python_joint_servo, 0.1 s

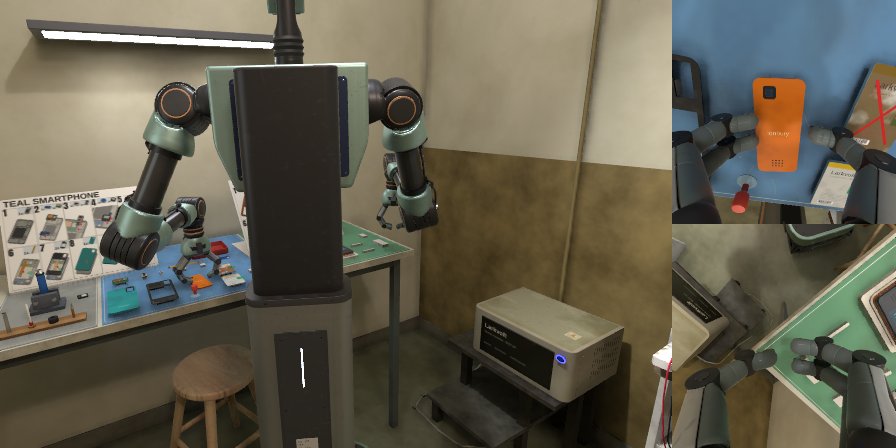R joints 17 16 97 16 -113 -76, 490 -321 95, 0 0 -100, 20 98 0, 13, tips 0 -15 130, 12 14 130, -12 15 131. L joints -17 26 115 25 -96 135, 330 331 5, 0 0 -100, 56 -83 0, 48, tips 0 33 130, 12 -33 130, -12 -33 131. Torso joints 771. Base. Camera -872 -36 511, 96 -6 -27, -7 -100 -3
right.servo_j([0.289, 0.273, 1.694, 0.286, -1.976, -1.333])
right.gripper.move(0.013)
right.move_thumb(0.000, -0.015, 0.130)
right.move_index(0.012, 0.014, 0.130)
right.move_middle(-0.012, 0.015, 0.131)
left.servo_j([-0.294, 0.449, 2.011, 0.430, -1.677, 2.353])
left.gripper.move(0.048)
left.move_thumb(0.000, 0.033, 0.130)
left.move_index(0.012, -0.033, 0.130)
left.move_middle(-0.012, -0.033, 0.131)
torso.move(0.771)
base.move(0.000, 0.000, 0.000)

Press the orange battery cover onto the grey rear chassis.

right.move_index(0.012, 0.015, 0.131)
left.move_thumb(0.000, 0.032, 0.130)
left.move_index(0.012, -0.032, 0.131)
left.move_middle(-0.012, -0.032, 0.130)
